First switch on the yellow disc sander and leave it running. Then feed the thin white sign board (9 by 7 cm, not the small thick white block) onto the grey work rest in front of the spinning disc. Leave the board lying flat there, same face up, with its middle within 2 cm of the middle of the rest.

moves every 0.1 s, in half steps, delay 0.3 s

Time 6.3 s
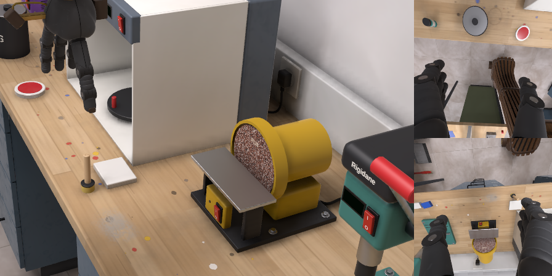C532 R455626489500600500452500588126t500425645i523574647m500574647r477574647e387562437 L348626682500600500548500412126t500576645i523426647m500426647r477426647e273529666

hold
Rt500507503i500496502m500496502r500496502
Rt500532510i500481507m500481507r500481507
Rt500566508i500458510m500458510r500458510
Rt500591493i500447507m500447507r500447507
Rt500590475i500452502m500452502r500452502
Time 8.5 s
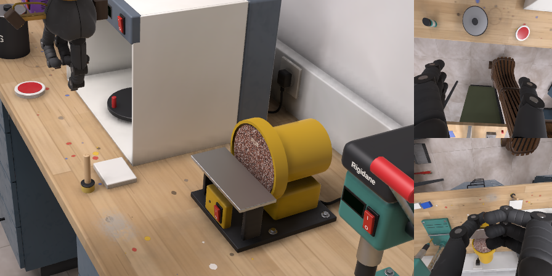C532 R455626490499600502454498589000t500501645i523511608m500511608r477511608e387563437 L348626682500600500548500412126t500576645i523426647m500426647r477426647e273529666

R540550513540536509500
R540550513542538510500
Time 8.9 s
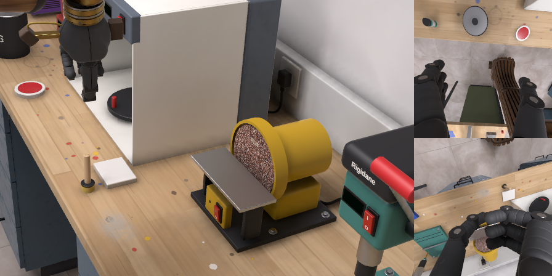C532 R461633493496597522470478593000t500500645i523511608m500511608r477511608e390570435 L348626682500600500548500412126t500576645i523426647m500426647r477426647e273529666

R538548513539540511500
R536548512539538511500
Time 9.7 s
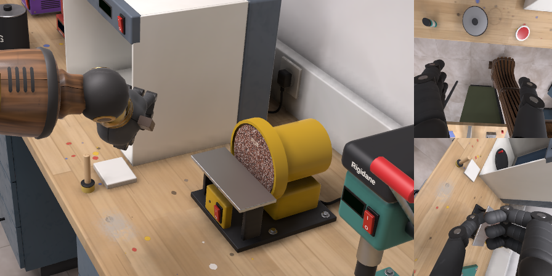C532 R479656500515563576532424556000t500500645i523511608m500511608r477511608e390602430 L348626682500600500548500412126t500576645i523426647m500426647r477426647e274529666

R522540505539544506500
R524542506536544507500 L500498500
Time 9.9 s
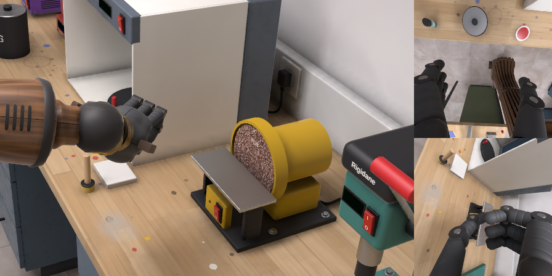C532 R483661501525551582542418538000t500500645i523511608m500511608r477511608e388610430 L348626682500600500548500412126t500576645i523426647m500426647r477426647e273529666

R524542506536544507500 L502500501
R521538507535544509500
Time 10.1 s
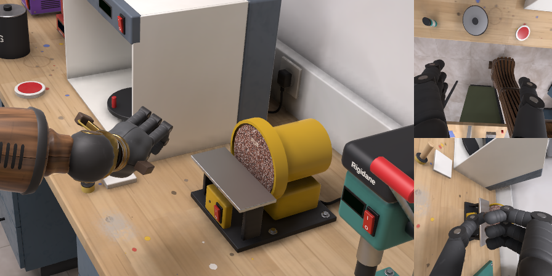C532 R485665502538539584549415518000t500500645i523511608m500511608r477511608e385616429 L347626682500600500548500412126t500576645i523426647m500426647r477426647e273528666

R517536506534544511500
R517536506533544515500
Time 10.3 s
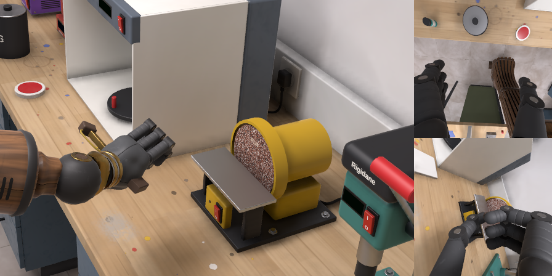C532 R488670502551529581553415497000t500500645i523511608m500511608r477511608e381626430 L348626682500600500548500412126t500576645i523426647m500426647r477426647e273528666

R519538511531544518500
R522538510530542520500
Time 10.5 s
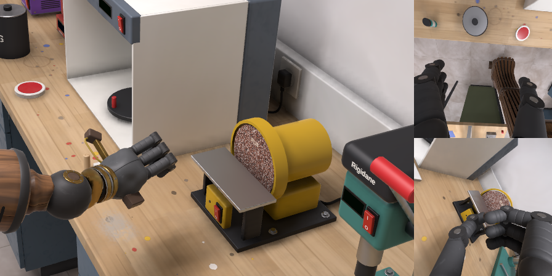C532 R491674503563521575554419476000t500500645i523511608m500511608r477511608e377634432 L348626682500600500548500412126t500576645i523426647m500426647r477426647e274528666

R525540509529540524500
R525538507525536527500
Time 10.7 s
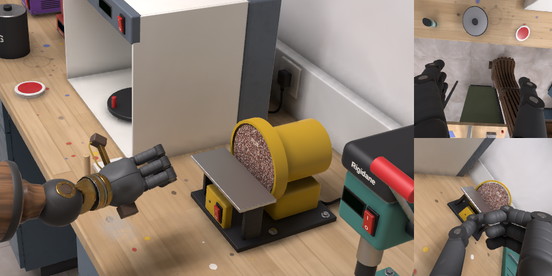C532 R492677503572517568554425462000t500500645i523511608m500511608r477511608e376639434 L348626682500600500548500412126t500576645i523426647m500426647r477426647e273529666

R523532508522528525500
R521530507518522523500
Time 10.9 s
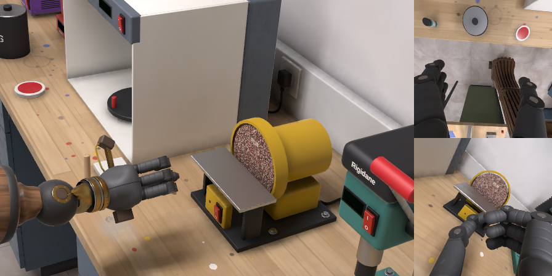C532 R496683504582516555551438441000t500500645i523511608m500511608r477511608e372651440 L348626682500600500548500412126t500576645i523426647m500426647r477426647e273529666

R524532506518522528500
R529540504521526536500
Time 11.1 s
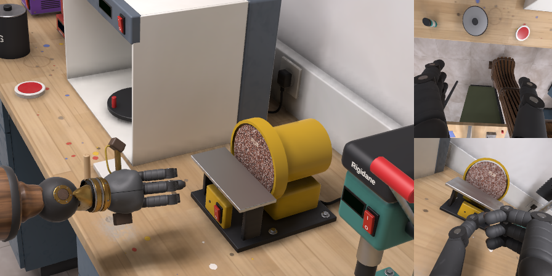C532 R499687505587520545548449429000t500500645i523511608m500511608r477511608e372656445 L348626682500600500548500412126t500576645i523426647m500426647r477426647e273529666

R532544508524526544500
R530542511525522546500
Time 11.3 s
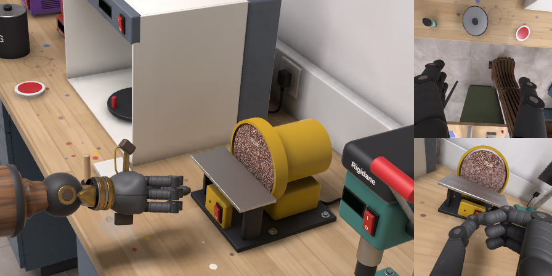C532 R500690505588523541547457423000t500500645i523511608m500511608r477511608e372658447 L348626682500600500548500412126t500576645i523426647m500426647r477426647e273529666

R525534513521516540500
R518522513516510529500
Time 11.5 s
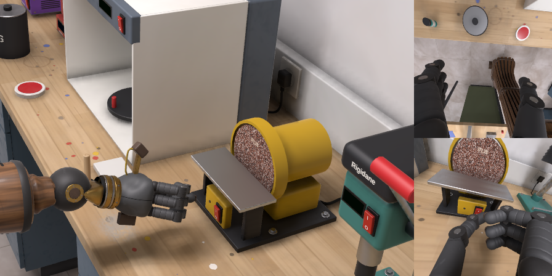C532 R504696506587535533543474414000t500500645i523511608m500511608r477511608e376663455 L348626682500600500548500412126t500576645i523426647m500426647r477426647e273529666

R516514514510506517500
R520506513505502509500
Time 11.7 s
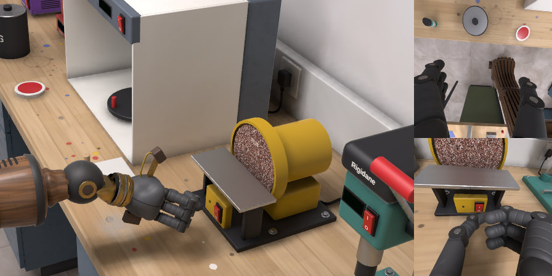C532 R508701507583547531540490409000t500500645i523511608m500511608r477511608e380664460 L348626682500600500548500412126t500576645i523426647m500426647r477426647e273529666

R525502513
R526500511
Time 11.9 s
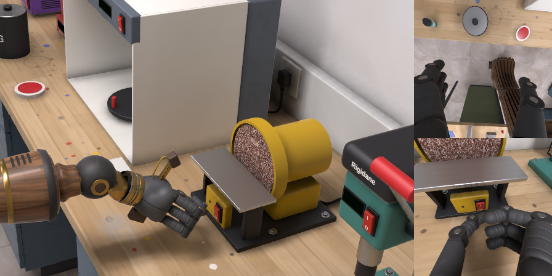C532 R509703509579553531538498407000t500500645i523511608m500511608r477511608e383665464 L348626682500600500548500412126t500576645i523426647m500426647r477426647e273529666

R517502510
R511500505
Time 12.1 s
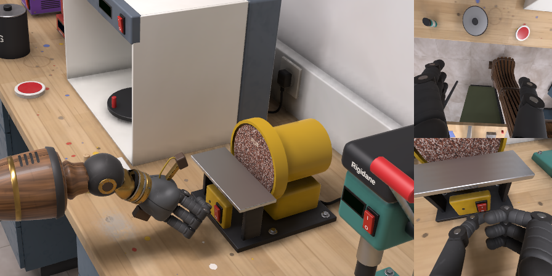C532 R511704510578554531537500407000t500500645i523511608m500511608r477511608e384665466 L348626682500600500548500412126t500576645i523426647m500426647r477426647e273529666

R510498502t500497502
Rt500496503 L504500500
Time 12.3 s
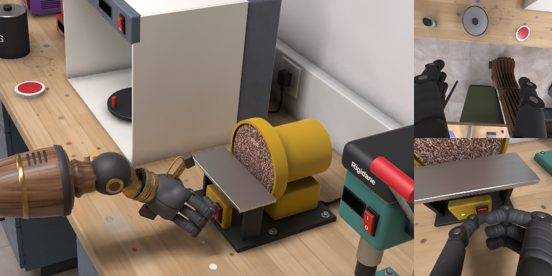C532 R514704512578555532537501407000t500502643i523511608m500511608r477511608e387666470 L348626682500600500548500412126t500576645i523426647m500426647r477426647e273529666

hold
Rt500495504
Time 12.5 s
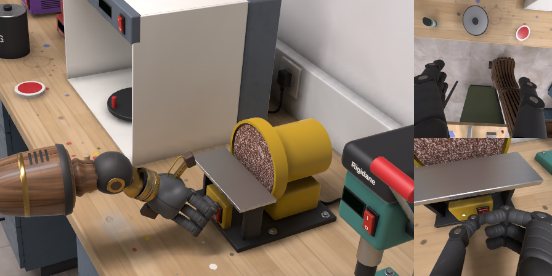C532 R514704512578555531537501407000t500503643i523511608m500511608r477511608e387666470 L347626682500600500548500412126t500576645i523426647m500426647r477426647e273529666

Rt500494504
hold
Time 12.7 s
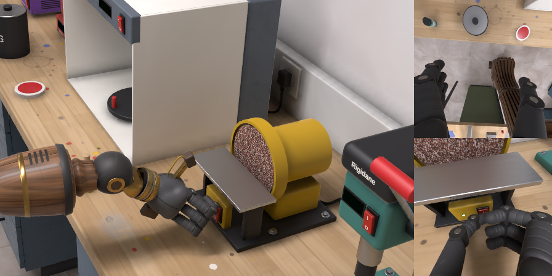C532 R514704512578555531537501407000t500503643i523511608m500511608r477511608e387666470 L347626682500600500548500412126t500576645i523426647m500426647r477426647e273529666

Rt500493504
hold
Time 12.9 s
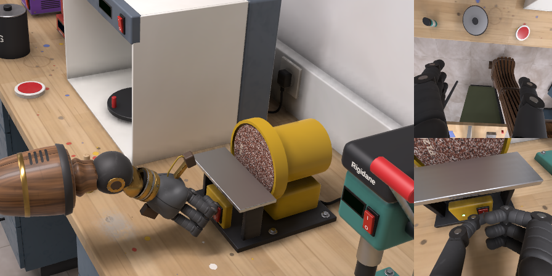C532 R514704512578555531537500407000t500503643i523511608m500511608r477511608e387666470 L347626682500600500548500412126t500576645i523426647m500426647r477426647e273529666

Rt500492505
hold
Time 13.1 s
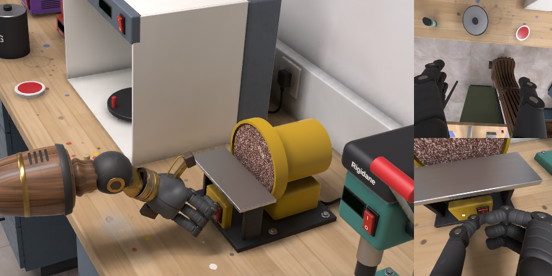C532 R514704512578555531537500407000t500503643i523511608m500511608r477511608e387666470 L347626682500600500548500412126t500576645i523426647m500426647r477426647e273529666

Rt500491505
hold
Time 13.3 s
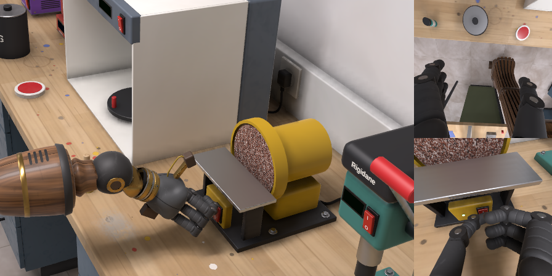C532 R514704512578555531537500407000t500503643i523511608m500511608r477511608e387666470 L347626682500600500548500412126t500576645i523426647m500426647r477426647e273529666

Rt500491505
Rt500490505
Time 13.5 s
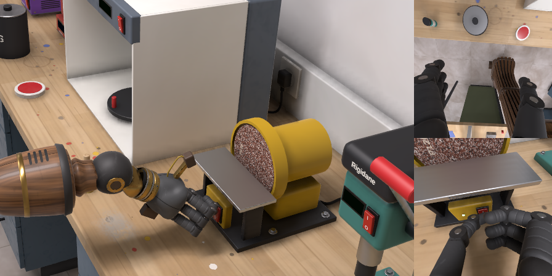C532 R514704512578555531537500407000t500502644i523511608m500511608r477511608e387666470 L347626682500600500548500412126t500576645i523426647m500426647r477426647e273529666

hold
Rt500489505
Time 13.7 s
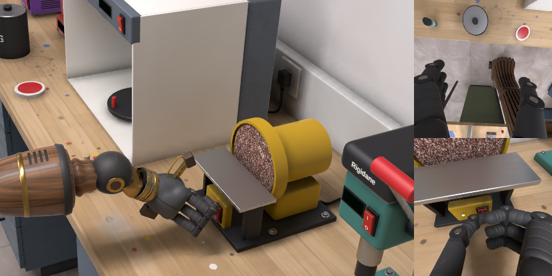C532 R514704512578555531537500407000t500502644i523511608m500511608r477511608e387666470 L347626682500600500548500412126t500576645i523426647m500426647r477426647e273529666

hold
Rt500489506
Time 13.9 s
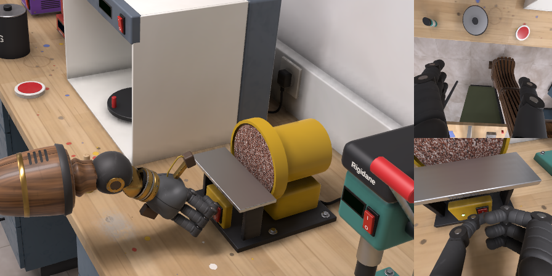C532 R514704511578555531537500407000t500502644i523511608m500511608r477511608e387666469 L347626682500600500548500412126t500576645i523426647m500426647r477426647e273529666

hold
Rt500489506
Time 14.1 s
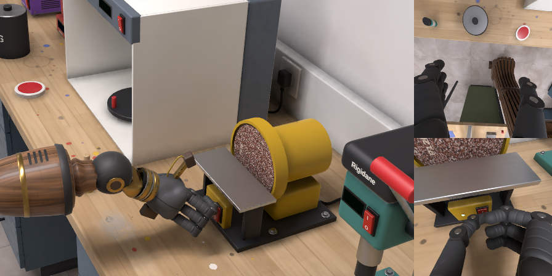C532 R514704511578555531537500407000t500502644i523511608m500511608r477511608e387666469 L347626682500600500548500412126t500576645i523426647m500426647r477426647e273529666

Rt500488506
hold
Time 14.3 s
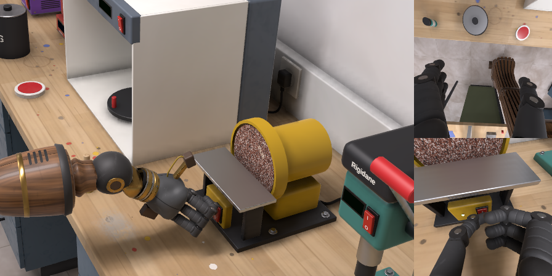C532 R514704511578555531537500407000t500501644i523511608m500511608r477511608e387666469 L347626682500600500548500412126t500576645i523426647m500426647r477426647e273529666

hold
Rt500487505
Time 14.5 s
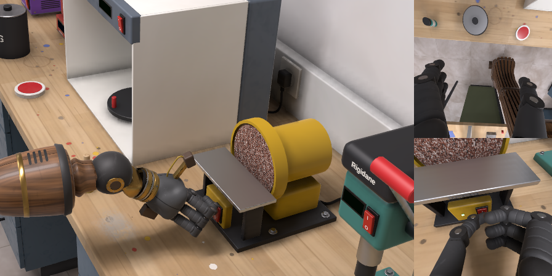C532 R514704511578555531537500407000t500502645i523511608m500511608r477511608e387666469 L347626682500600500548500412126t500576645i523426647m500426647r477426647e273529666

hold
hold
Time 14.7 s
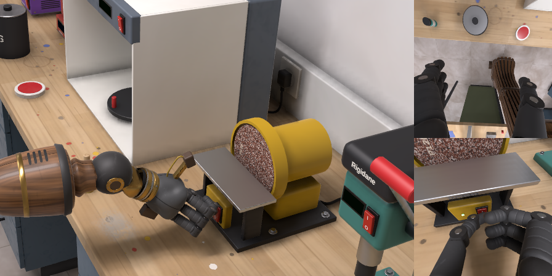C532 R514704511578555531537500407000t500501645i523511608m500511608r477511608e387666469 L347626682500600500548500412126t500576645i523426647m500426647r477426647e273529666

Rt500487506
hold
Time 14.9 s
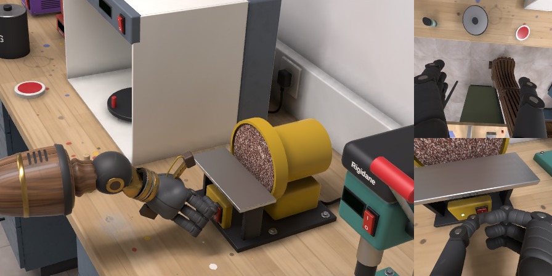C532 R514704511578555531537500407000t500501645i523511608m500511608r477511608e387666469 L347626682500600500548500412126t500576645i523426647m500426647r477426647e273529666

hold
hold
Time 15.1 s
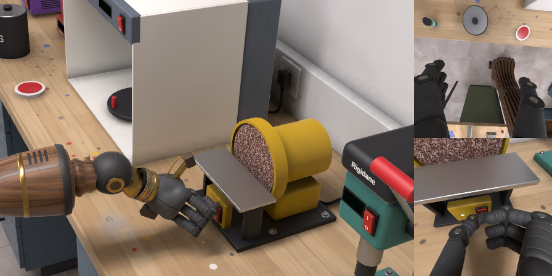C532 R514704511578555531537500407000t500501644i523511608m500511608r477511608e387666469 L347626682500600500548500412126t500576645i523426647m500426647r477426647e273529666

Rt500487506
hold
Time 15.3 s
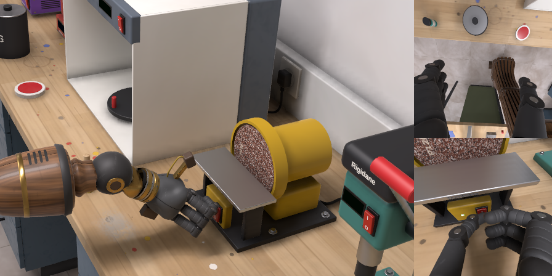C532 R514704511578555531537500407000t500501645i523511608m500511608r477511608e387666469 L347626682500600500548500412126t500576645i523426647m500426647r477426647e273529666

hold
hold
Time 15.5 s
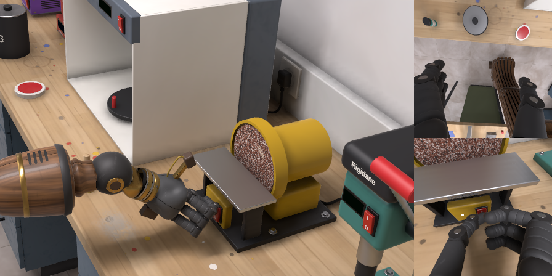C532 R514704511578555531537500407000t500500645i523511608m500511608r477511608e387666469 L347626682500600500548500412126t500576645i523426647m500426647r477426647e273529666

hold
Rt500486506
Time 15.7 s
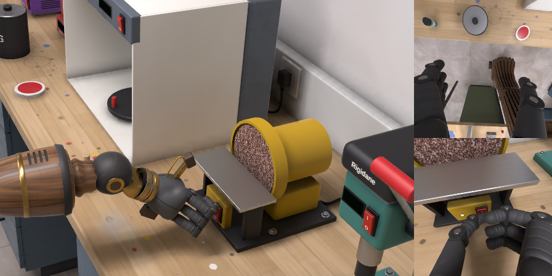C532 R514704511578555531537500407000t500500645i523511608m500511608r477511608e387666469 L347626682500600500548500412126t500576645i523426647m500426647r477426647e273529666

hold
hold
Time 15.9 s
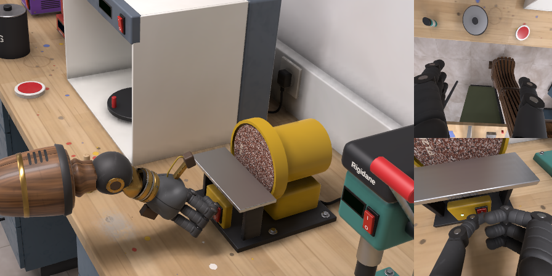C532 R514704511578555531537500407000t500500645i523511608m500511608r477511608e387666469 L347626682500600500548500412126t500576645i523426647m500426647r477426647e273529666

hold
hold
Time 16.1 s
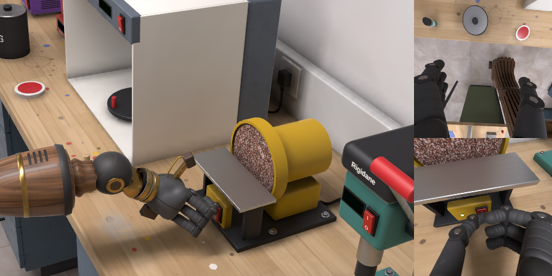C532 R514704511578555531537500407000t500500645i523511608m500511608r477511608e387666469 L347626682500600500548500412126t500576645i523426647m500426647r477426647e273529666

hold
hold
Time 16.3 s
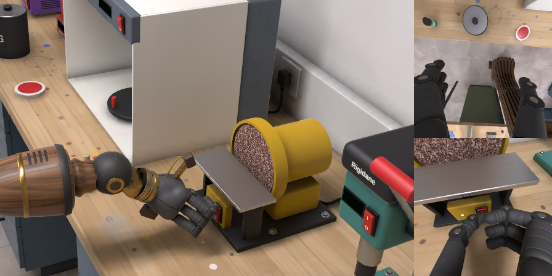C532 R514704511578555531537500407000t500500645i523511608m500511608r477511608e387666469 L347626682500600500548500412126t500576645i523426647m500426647r477426647e273529666

hold
hold
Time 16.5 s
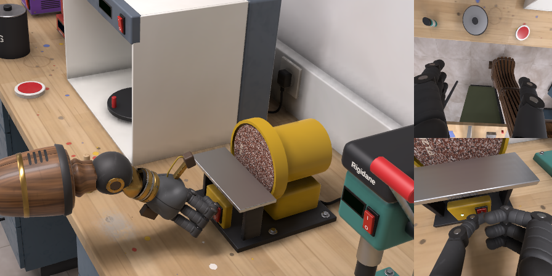C532 R514704511578555531537500407000t500500645i523511608m500511608r477511608e387666469 L347626682500600500548500412126t500576645i523426647m500426647r477426647e273529666

hold
hold
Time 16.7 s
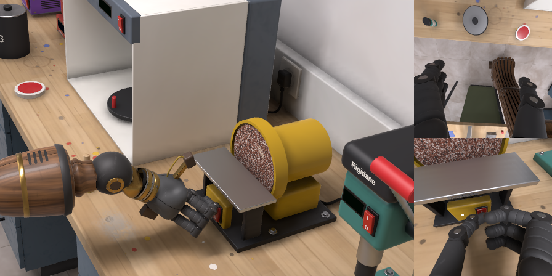C532 R514704511578555531537500407000t500500645i523511608m500511608r477511608e387666469 L347626682500600500548500412126t500576645i523426647m500426647r477426647e273529666

hold
R490494507497500501500
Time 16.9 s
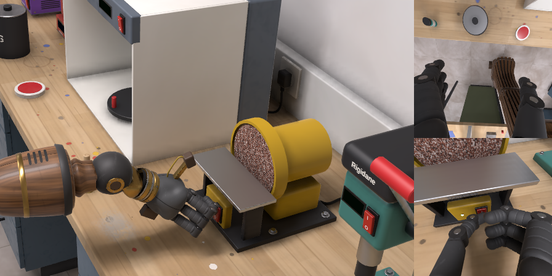C532 R514704511578555531537500407000t500500645i523511608m500511608r477511608e387666469 L347626682500600500548500412126t500576645i523426647m500426647r477426647e273529666

R469488506495498506500
R442484511491496516500t500491504
